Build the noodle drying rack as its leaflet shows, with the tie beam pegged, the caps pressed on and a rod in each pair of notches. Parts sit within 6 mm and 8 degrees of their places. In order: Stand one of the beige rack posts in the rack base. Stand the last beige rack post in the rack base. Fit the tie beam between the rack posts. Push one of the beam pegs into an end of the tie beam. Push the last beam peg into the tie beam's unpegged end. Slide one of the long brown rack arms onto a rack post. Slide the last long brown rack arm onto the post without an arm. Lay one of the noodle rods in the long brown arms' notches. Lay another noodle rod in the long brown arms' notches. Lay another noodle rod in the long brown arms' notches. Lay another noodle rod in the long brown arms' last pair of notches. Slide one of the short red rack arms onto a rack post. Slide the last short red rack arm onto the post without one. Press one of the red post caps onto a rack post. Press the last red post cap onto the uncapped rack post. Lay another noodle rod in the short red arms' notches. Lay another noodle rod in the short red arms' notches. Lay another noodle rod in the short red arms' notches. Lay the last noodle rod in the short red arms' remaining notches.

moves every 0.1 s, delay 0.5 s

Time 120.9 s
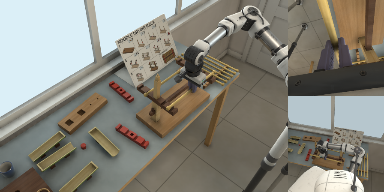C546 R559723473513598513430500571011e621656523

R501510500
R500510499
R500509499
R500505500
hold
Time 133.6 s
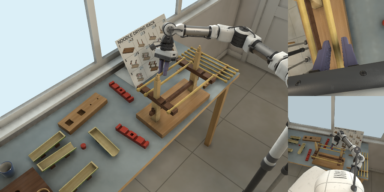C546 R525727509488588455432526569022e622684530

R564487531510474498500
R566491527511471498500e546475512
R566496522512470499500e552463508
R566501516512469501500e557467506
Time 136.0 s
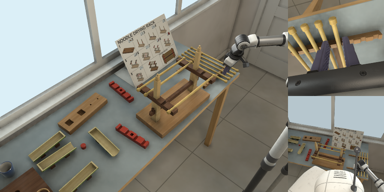C546 R620755541487599512432500427026e717689526

R471517527
R466519532e463513518
R464519534e463515516
R466519533
R469518531
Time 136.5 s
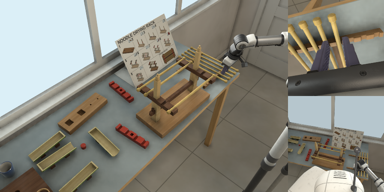C546 R617756544487599512432500427026e712690529

R474516525
R479513520
R485509514
R489506510
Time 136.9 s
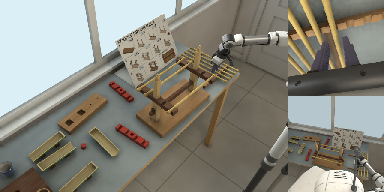C546 R603764557488599511432500427026e697695536

R494504505
hold
hold
R500500500500500500474
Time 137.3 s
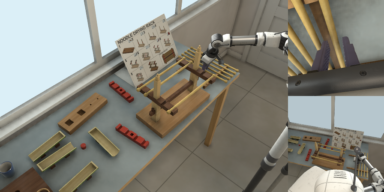C546 R593770566488599511432500427026e687698538

hold
hold
hold
hold
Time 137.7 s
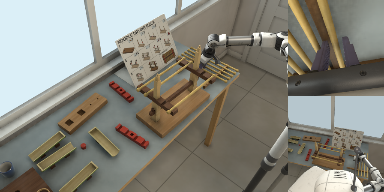C546 R591771568487599512432500427026e685698539

hold
hold
hold
R500490500
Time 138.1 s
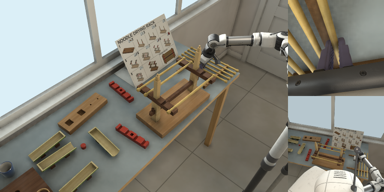C546 R591771568488599511432500427011e685698539

R500479500
R501469497500503500500
R503464491500507500500e507485500
R505456480500512500500
R507449471500516500500
R507444464500519500500
R506444461500521500500
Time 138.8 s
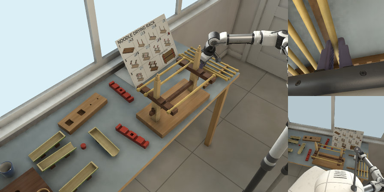C546 R591764568488599512431500428011e685695539

R505446458499523500500
R504449456499524500500
R502452452499524499500e489473500
R499455449499525499500e482471500
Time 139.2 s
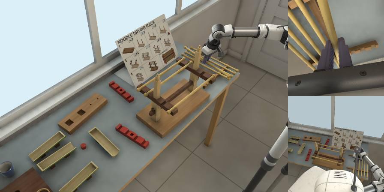C546 R594745558490598515418500443011e689685539

R495459448499525500500
R492464448500524500500
R489470449500523500500
R486475450499523499500
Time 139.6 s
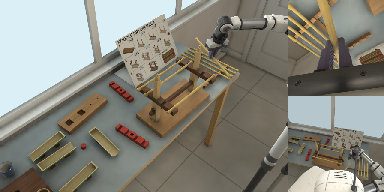C546 R595724540495598517404500472011e688673538

R480481451499522500500
R473487451499521500500
R466495454500521500500
R460501457500521500500
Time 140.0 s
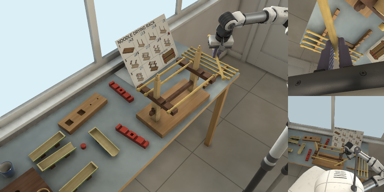C546 R593709520501598518400500505011e678660537

R453508461500520500500
R447513464499520501500
R445520470499519501500
R448525476500518501500
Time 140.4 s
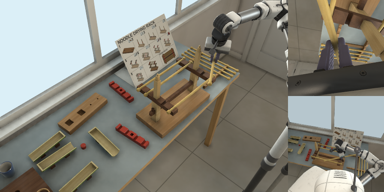C546 R583704501506598516406500535011e659650534

R460529485500514501500
R474529492500510501500
R488527498
R496522500
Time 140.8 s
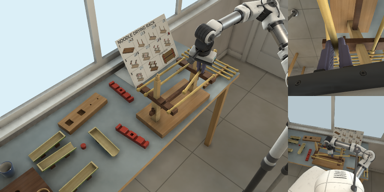C546 R563709486511598514420501560011e633648527

R499513501
hold
hold
hold
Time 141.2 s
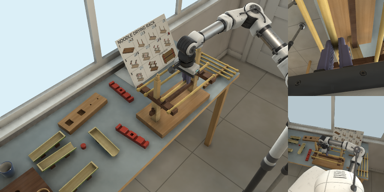C546 R551720482513598512430501571011e620653522

R501505502
R502509503
R502512503
R501510502
R500510501
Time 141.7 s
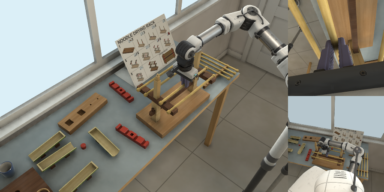C546 R551723482512599512429500571011e620655523

R500508500
R500506500
hold
hold
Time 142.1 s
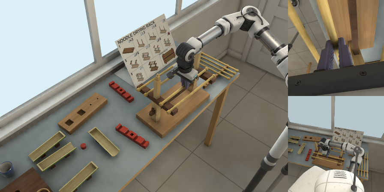C546 R552727483512599512429500571011e620657524

R500500500501500500500
hold
hold
hold
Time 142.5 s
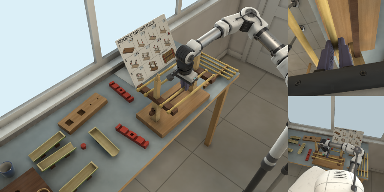C546 R552729483512599512429500571011e620658524

R500500500500500500515
R500500500500500500511
hold
hold
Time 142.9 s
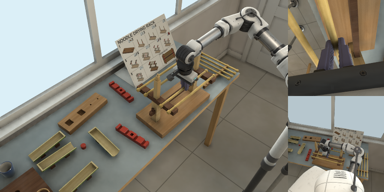C546 R552729483512599512430500571011e620658524

hold
hold
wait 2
R499490499
R498480497
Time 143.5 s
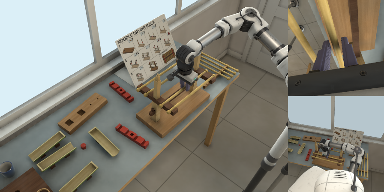C546 R552729483512599512430500571022e620658524

R496469492500496500500
R494464485500491499506
R491461475501485499500
R486463465501480499510
R480471459501477499500
R473480458501475499514
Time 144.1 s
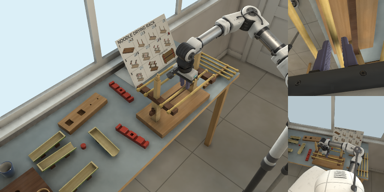C546 R551723481512599512428500570022e620655522

R467490460501474499500
R462498462501473500503
R459508465502472500500
R456516468502471500503
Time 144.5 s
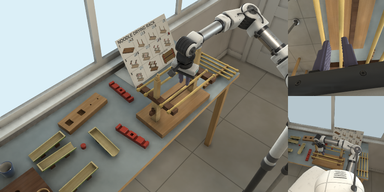C546 R546708469509598516413500550032e612649514

R454524472502470501500
R454530476501469501503
R456537480501468501500
R458542483501468501503
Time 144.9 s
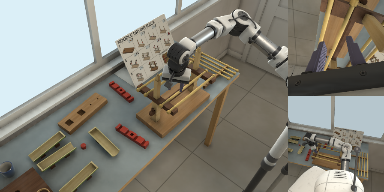C546 R531706453504598520401501515039e598652500

R458549486502468502500
R458554489502468502500
R463558494501470502500
R469558499501473502500
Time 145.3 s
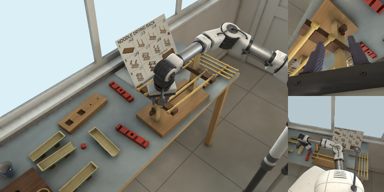C546 R513717443495597522404501472045e587661487

R476555502500480502500
R482550503500486502500
R488538504500493501500
R492525503
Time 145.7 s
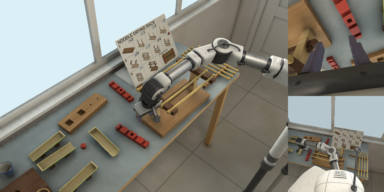C546 R498738438485597519424501434048e581674478

R496512502
hold
hold
hold
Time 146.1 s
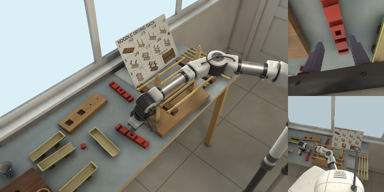C546 R490757439480597516440501420048e579685474

R496509501500500501500
R493518503499500501500
R492527504
R493527504
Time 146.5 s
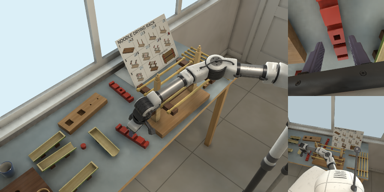C546 R489760439480597516440501420048e579687473

R495524503
R496517503
R497509502
hold
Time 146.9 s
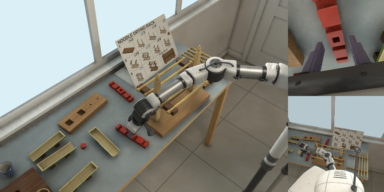C546 R487766440479597515440499420048e578691471

hold
R500500500500500500460
R500500500500500500460
R500500500500500500460
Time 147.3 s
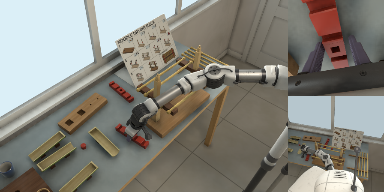C546 R485774441479597515440499420048e578696467

R501500500500500500460
R500500500500500500466
hold
hold
hold
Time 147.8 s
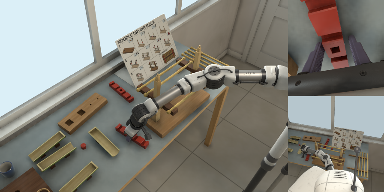C546 R485774441479597515440499420038e578696467

hold
R500490500
R501479501
R500466501
